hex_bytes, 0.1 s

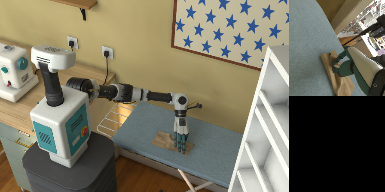R 212 1432 1301, -7 100 0, 11 1 -99, 52, tips 16 34 124, 21 54 126, 4 147 108, -17 140 103, -36 120 88. Camera 1490, 0 65 76, 100 -1 0

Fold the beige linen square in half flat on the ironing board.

802800826800800800780800800800800800800800800800800800800800800800
